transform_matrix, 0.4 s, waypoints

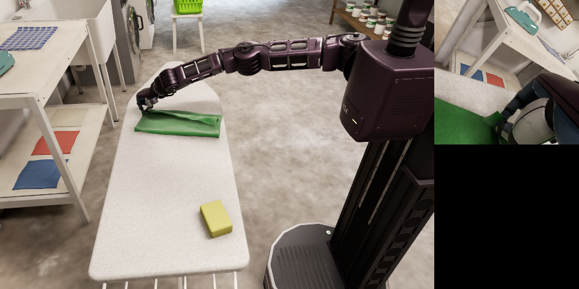R 723 -338 906, 14 -10 -99, 81 -56 17, 0, tips 13 35 102, 14 48 104, 6 38 53, -9 36 47, -18 35 42. Camera 544 667 1564, -7 -77 -64, -100 9 0
matrix: 0.573 0.808 0.140 0.723 0.820 -0.565 -0.097 -0.338 0.000 0.171 -0.985 0.906; gripper: 0.000; thumb: 0.013 0.035 0.102; index: 0.014 0.048 0.104; middle: 0.006 0.038 0.053; ring: -0.009 0.036 0.047; little: -0.018 0.035 0.042

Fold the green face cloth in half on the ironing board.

matrix: 0.572 0.808 0.138 0.724 0.820 -0.564 -0.097 -0.339 0.000 0.169 -0.986 0.911; thumb: 0.013 0.026 0.104; index: 0.014 0.052 0.105; middle: 0.006 0.036 0.061; ring: -0.009 0.034 0.053; little: -0.018 0.032 0.048
